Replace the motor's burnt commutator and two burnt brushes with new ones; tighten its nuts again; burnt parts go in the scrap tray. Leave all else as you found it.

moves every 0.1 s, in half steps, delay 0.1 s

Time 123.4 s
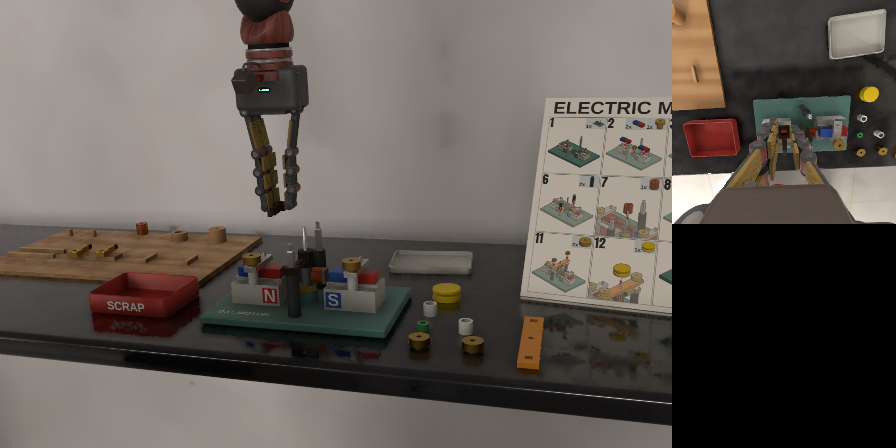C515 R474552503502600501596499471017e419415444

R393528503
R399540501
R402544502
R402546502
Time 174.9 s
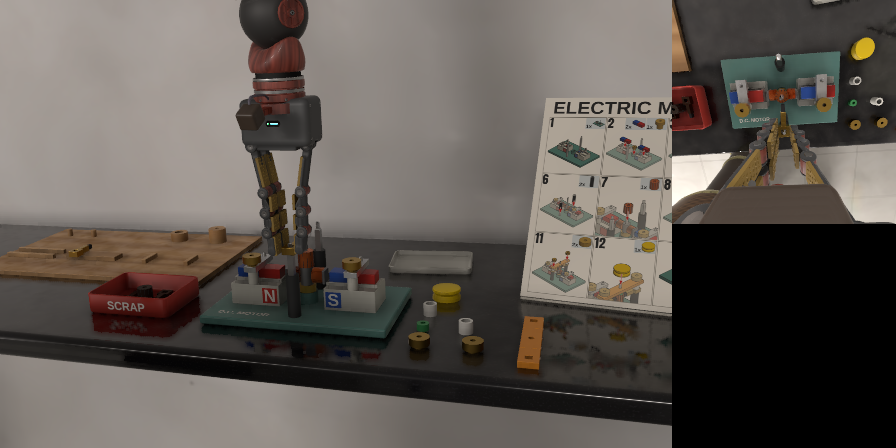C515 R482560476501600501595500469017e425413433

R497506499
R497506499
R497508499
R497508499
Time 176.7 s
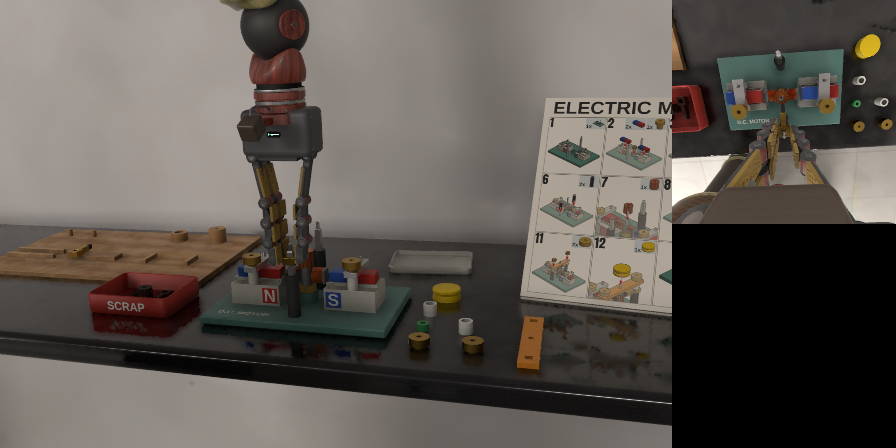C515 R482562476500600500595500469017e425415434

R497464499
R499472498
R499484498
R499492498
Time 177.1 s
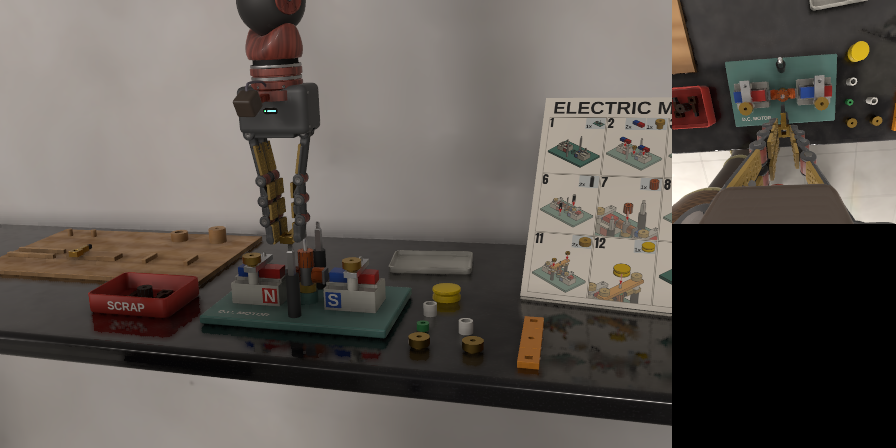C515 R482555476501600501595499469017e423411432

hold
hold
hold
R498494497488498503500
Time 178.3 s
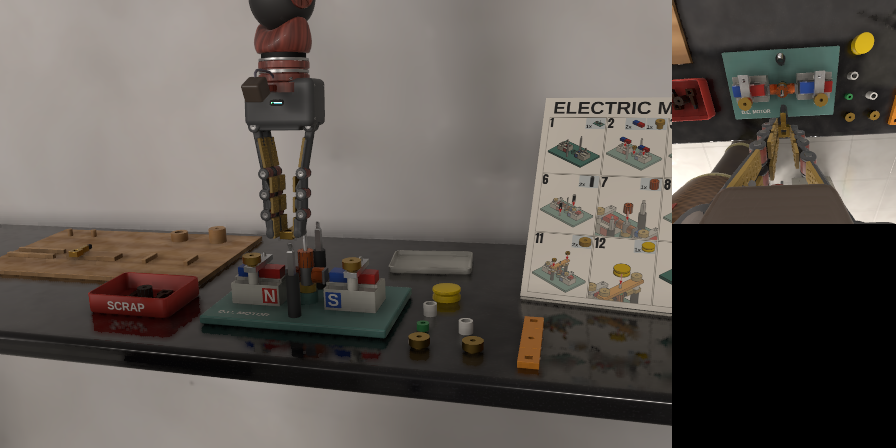C515 R482554476497599490596500470017e424413435

hold
R499496498
R499496498
hold
hold
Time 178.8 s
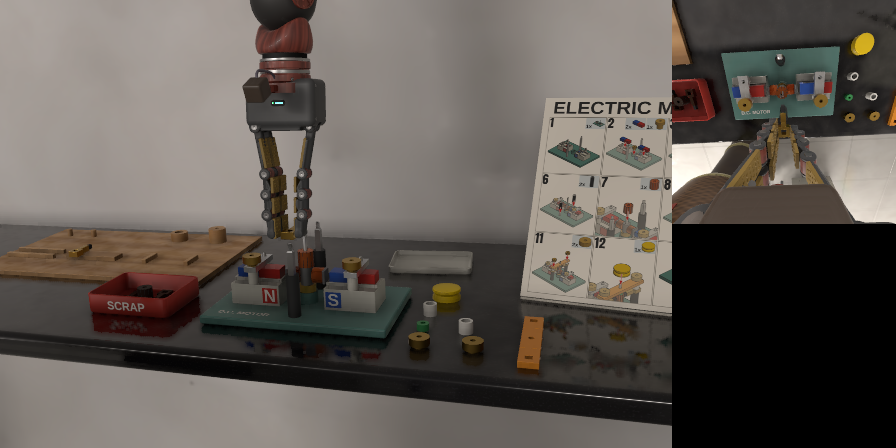C515 R482555476497599490596500470017e424413435

R499500498
R497504499
R496508498
R496508498
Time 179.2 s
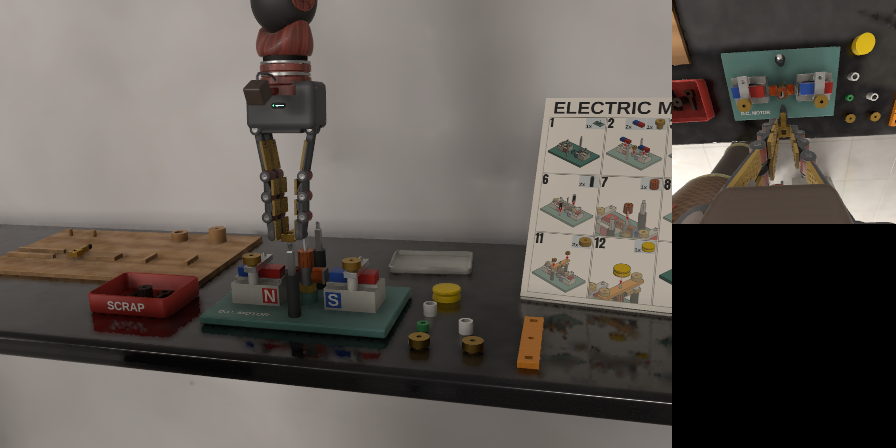C515 R482556476497599490596500470017e425414436

R498508497
R498506497
R499506498
R499506498
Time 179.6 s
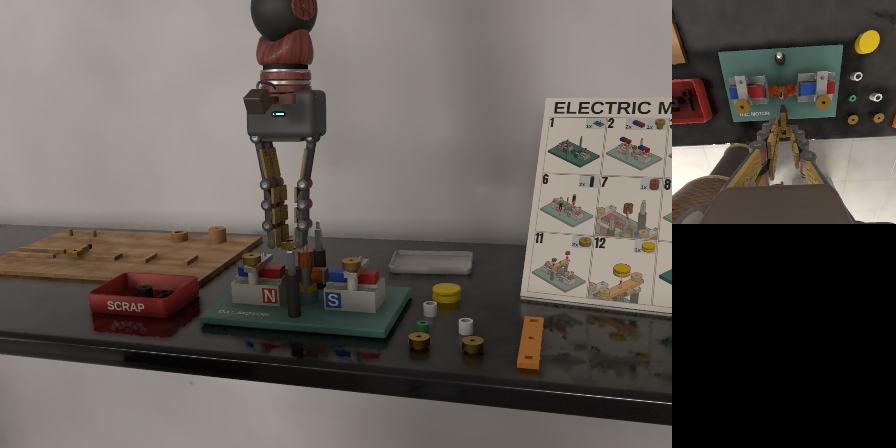C515 R482558476497599490596500470017e426415436

R497508499
R497508499
R498510497
R498508497
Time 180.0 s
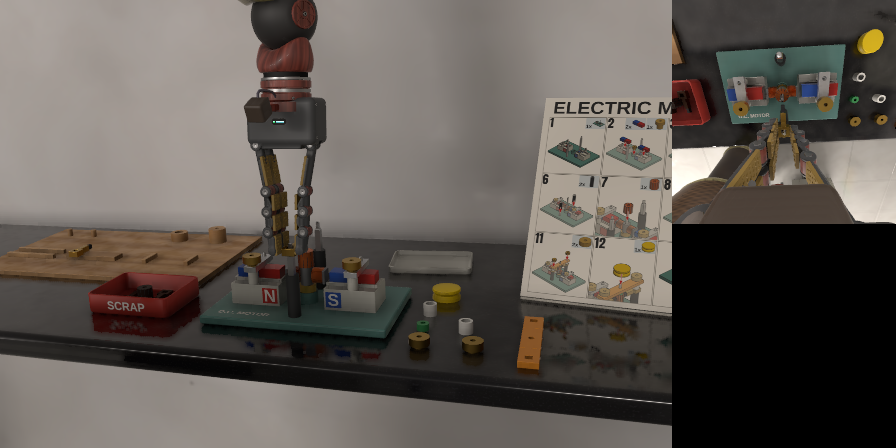C515 R482561476497599490596500470017e426417437

R498504497
R498500497
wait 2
R498498497
R498502497
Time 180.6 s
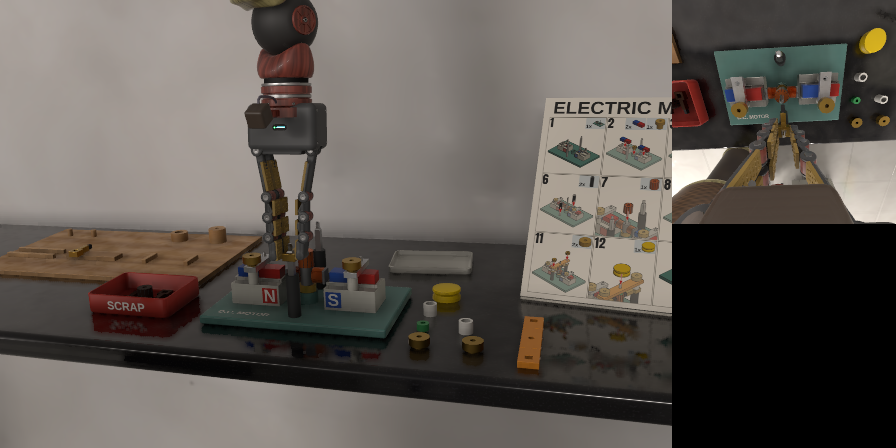C515 R482562476497599490596500470017e427418437

R498506497
R496508498
R496508498
R498506497
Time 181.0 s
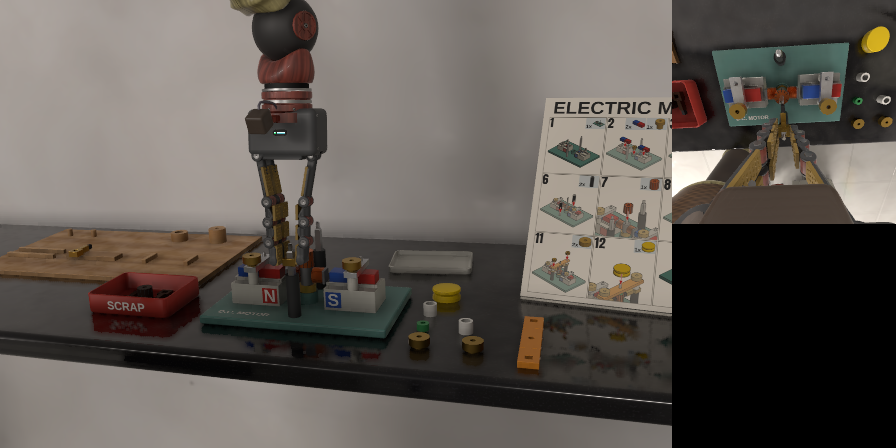C515 R482564476497599490596500470017e427419438

R498506497
R498506497
R498506497
R498506497
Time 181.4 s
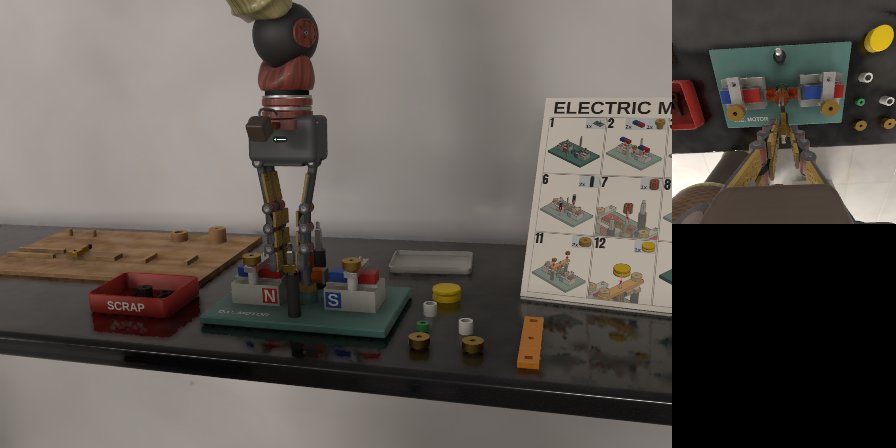C515 R482566476497599490596500470017e428420438

R498506497
hold
hold
R499496498
hold
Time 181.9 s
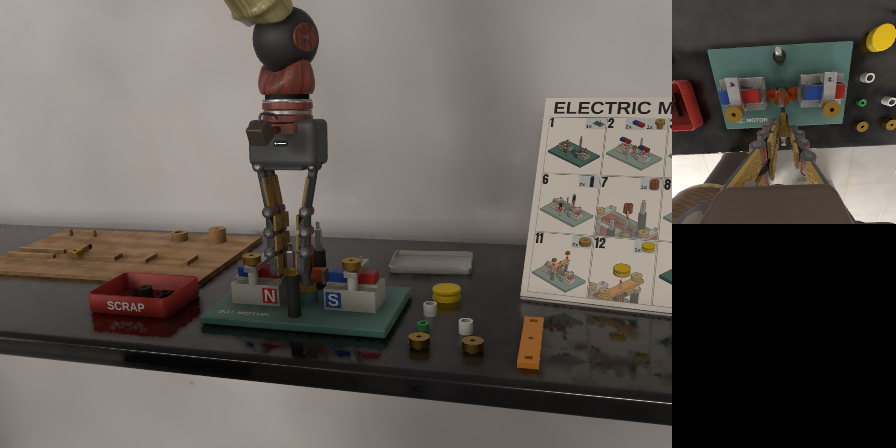C515 R482567476497600490596500470017e429421439

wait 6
R498496497500500500515
R498496497500500500511
hold
hold
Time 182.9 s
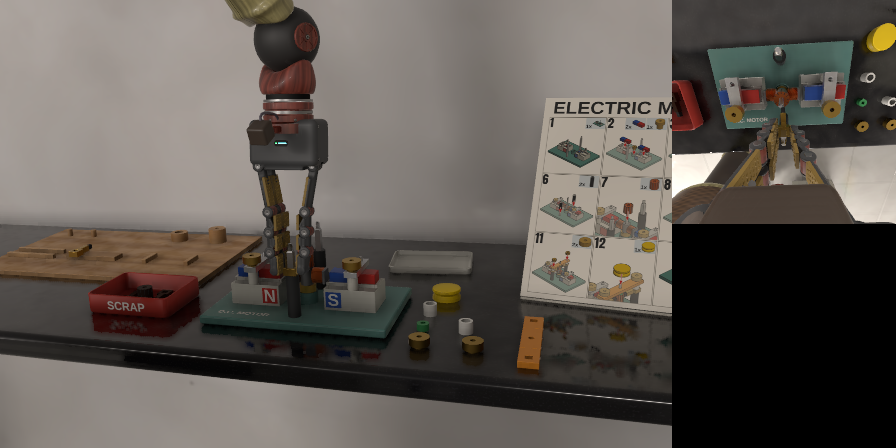C515 R482567476497599490596500470017e429421439

hold
hold
R497492499
R497474499
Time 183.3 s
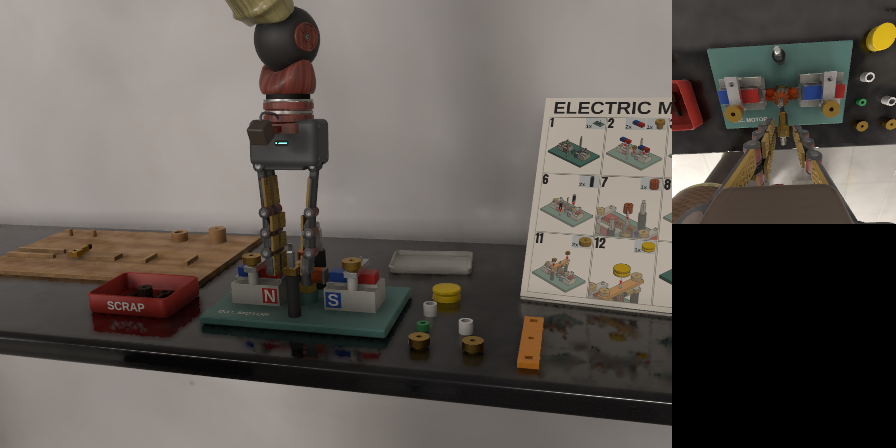C515 R482567476497599490596500470029e429421439

R496454498
R496438498
R495428499
R486420508502500499500
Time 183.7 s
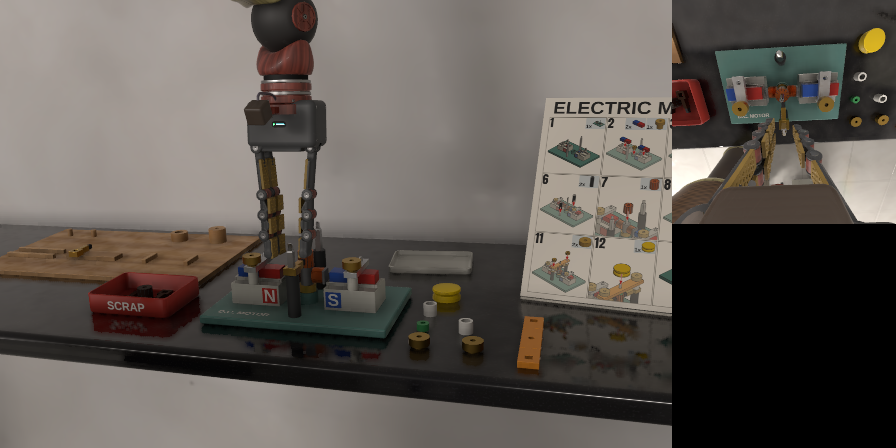C515 R482559476497599490596500470029e426416437

R469424523
R442452543502498499500
R420482558
R408506565500498500500
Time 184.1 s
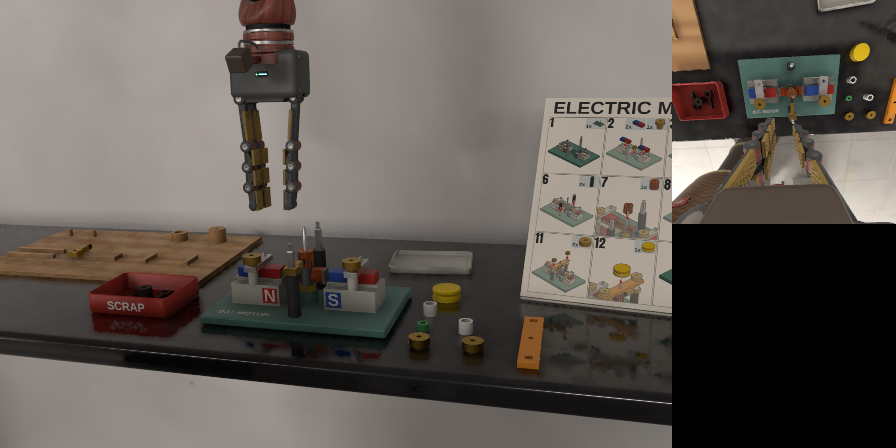C515 R476545481498600492596499471029e418407435

R409516570503498501500
R408522565
R408522565504498500500
R408520565
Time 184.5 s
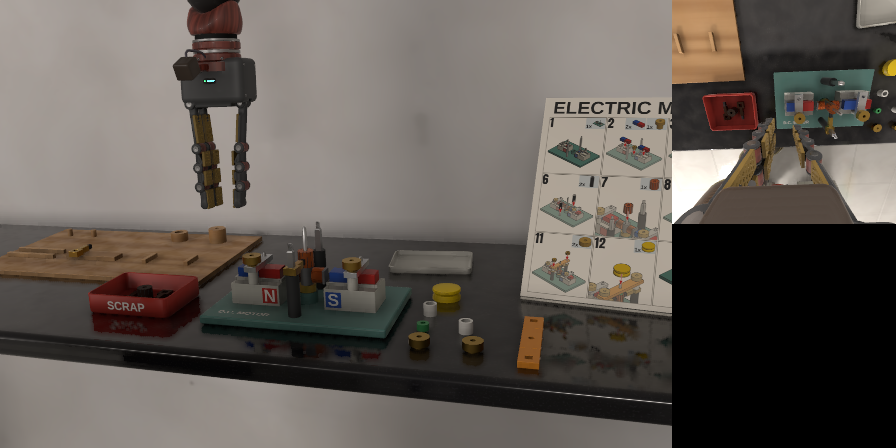C515 R457549496499600492596499472029e409407442

R407520566504498500500
R408522568
R409522567504500500500
R409522567505500501500
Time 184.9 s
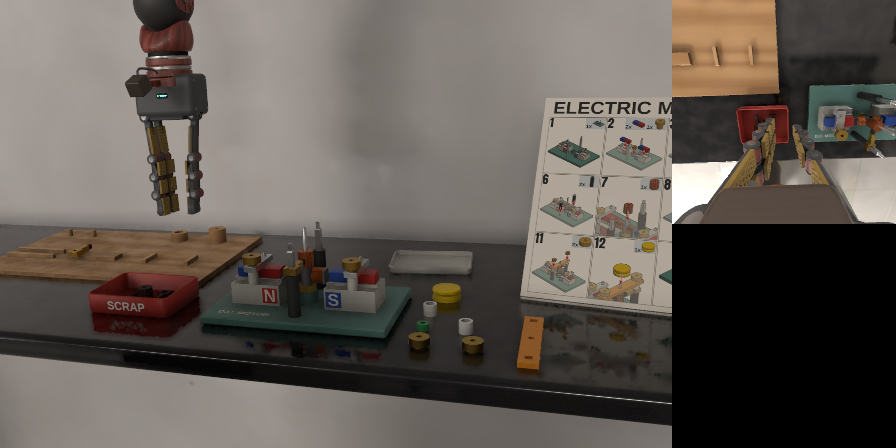C515 R437554510500600494596498473029e401410451

R408520565505498501500
R409520567
R408520568504498500500
R408522568504498500500
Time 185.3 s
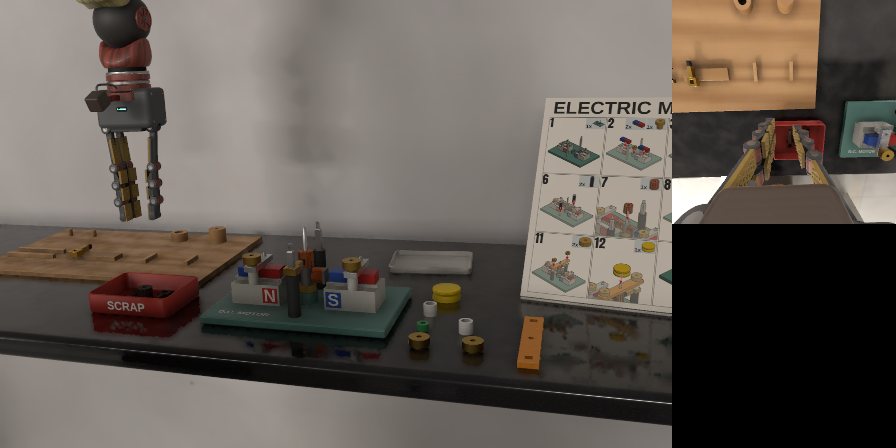C515 R418558525500600496597499474029e392414459

R409522567
R409522567504498500500
R409522567
R413522565505498501500
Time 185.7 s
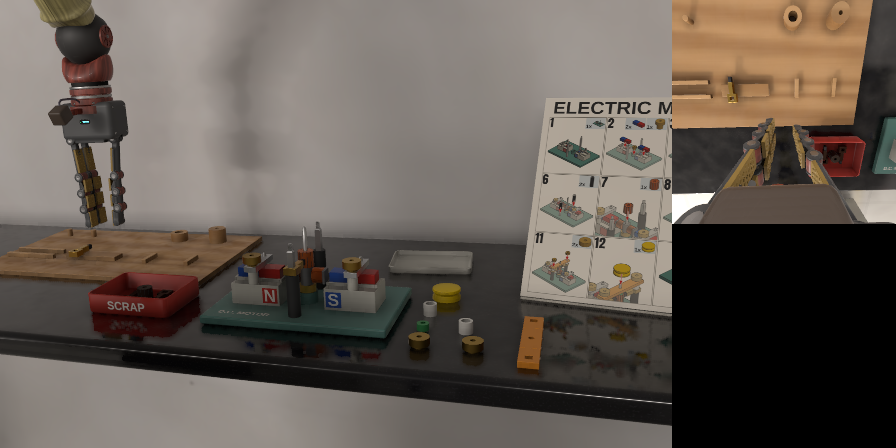C515 R399564540501600497597498475029e382420468

R421524560
R437532546504498500500
R455534533
R478530518
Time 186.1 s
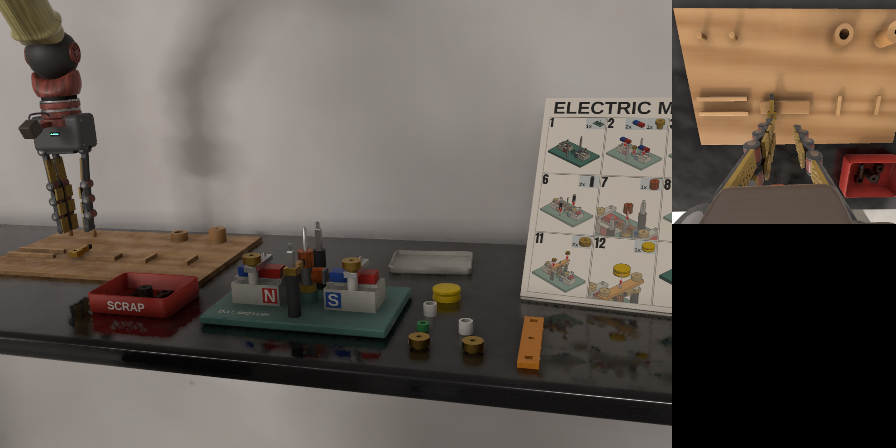C515 R382570552502600499597498477029e373428476

R492520507
hold
R502500496
R503496498503500501500
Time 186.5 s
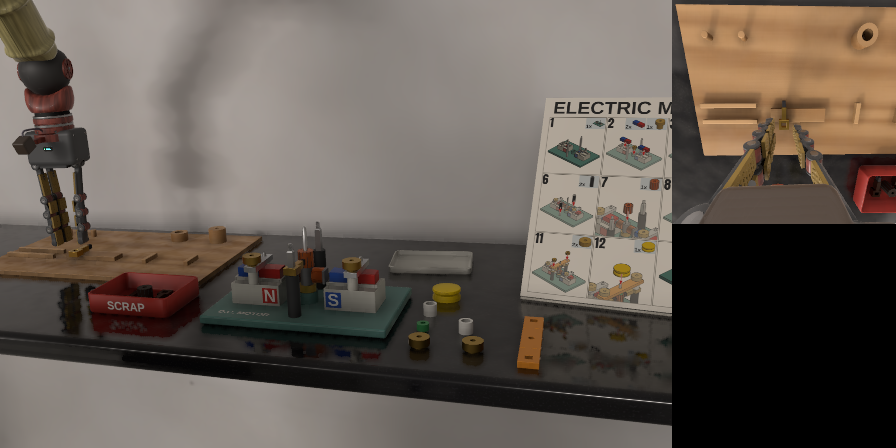C515 R379575555502600500597498477029e372433479

R501498497
hold
hold
hold
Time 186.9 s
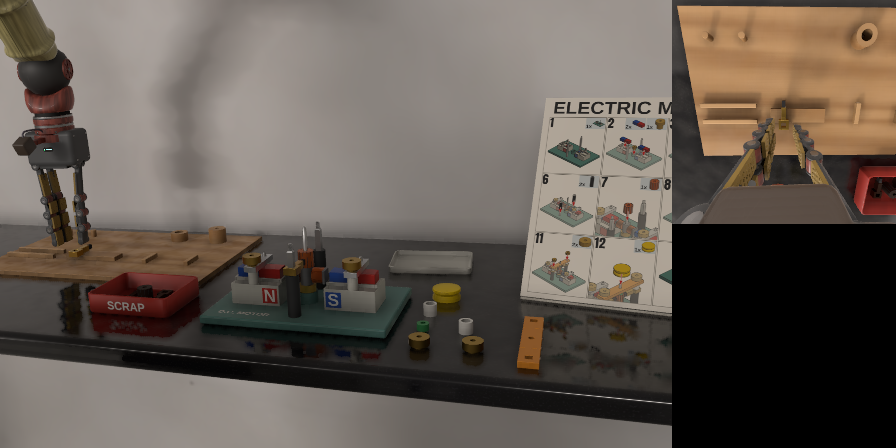C515 R379575555501600501597499477029e372432479

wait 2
R505496497
hold
R502496496
hold
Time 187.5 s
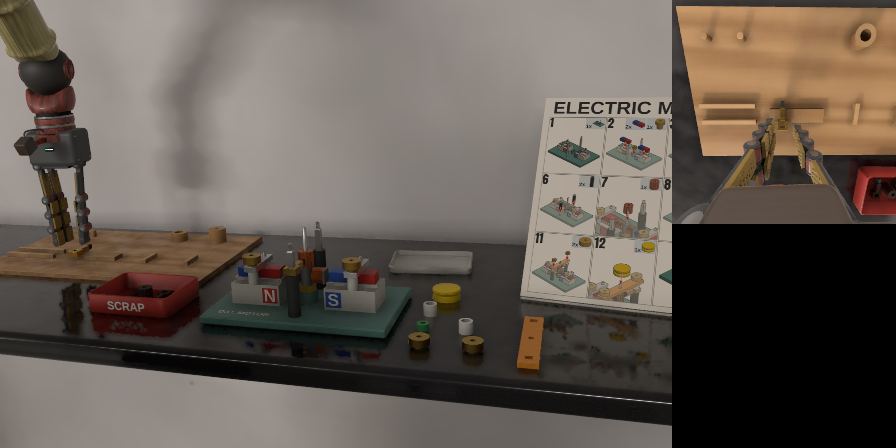C515 R379575555501600501597499477029e372432479

hold
R500508500500506500500
R499520503500510500500
R498526501
R500520500
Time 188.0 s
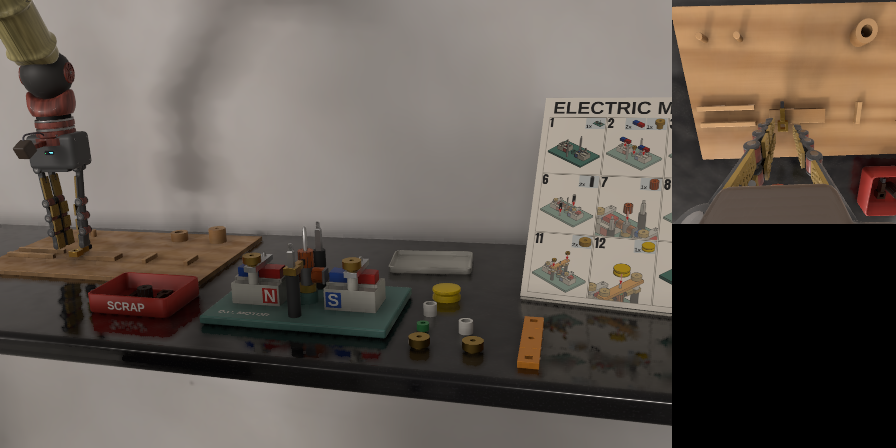C515 R379578555501600501596499473029e372434480

hold
R501498497
hold
hold
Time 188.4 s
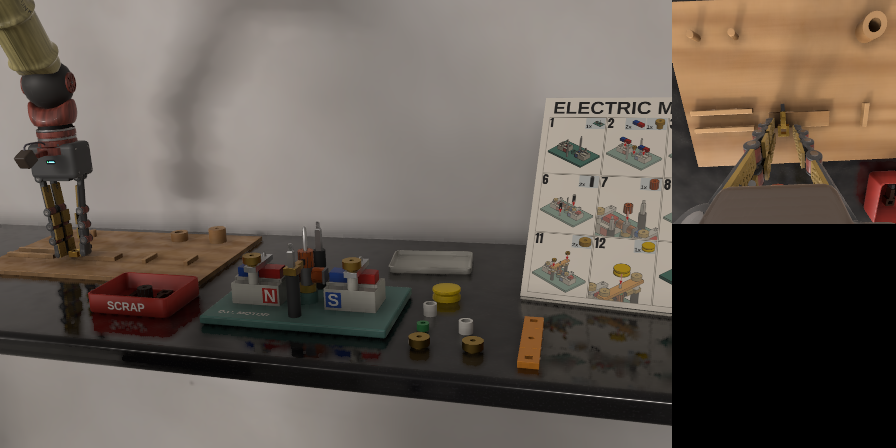C515 R379581556501600501596499473029e372436481

R502498499500500500484
hold
R501496497
hold
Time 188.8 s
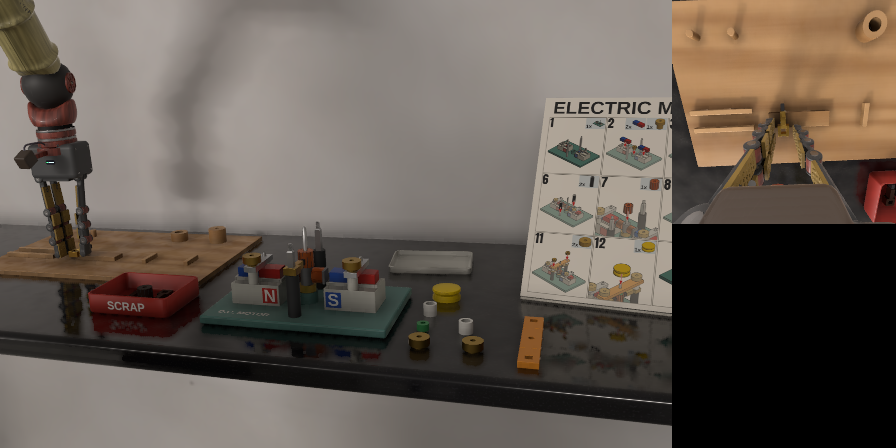C515 R379581556502600501596499473029e372437481

hold
hold
hold
hold
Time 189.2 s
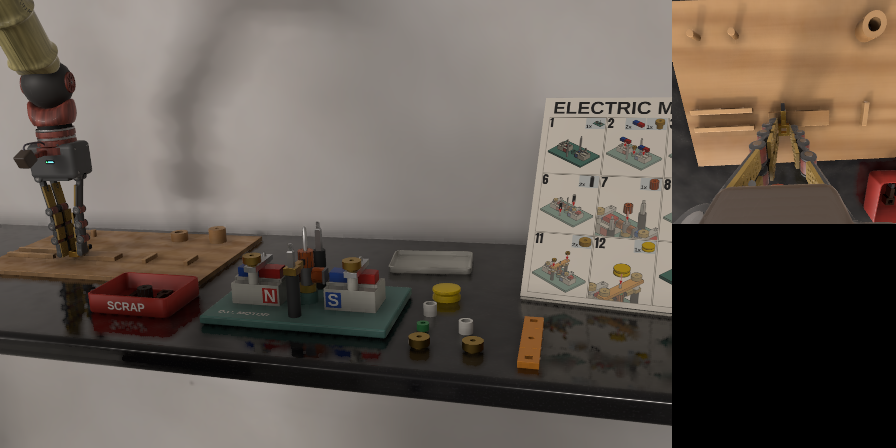C515 R379581555502600501596499473018e372436481

R502492499500500500494
R502472499
R505450497500504500500
R526444485501526502500
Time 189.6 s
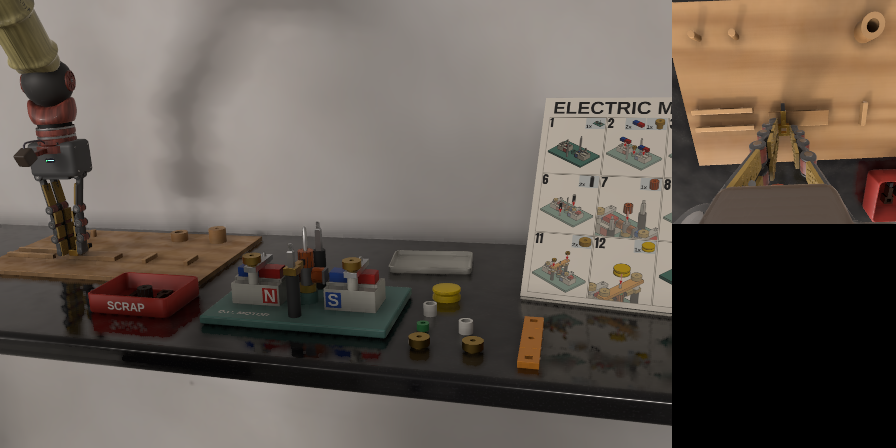C515 R379579556502600501596499473018e372435480

R554452469500550500500
R578464459500566500500
R592472455500574500500
R597478452500578500500
